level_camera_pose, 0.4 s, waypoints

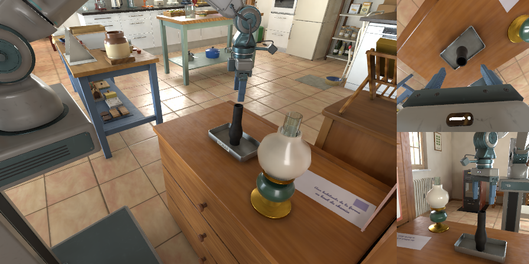R 136 305 681, 0 100 0, -2 0 -100, 85. Camera 533, -1 57 82, 100 1 0
R534576420500600500498500400085

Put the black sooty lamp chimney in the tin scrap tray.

R524566415500600500498500400085
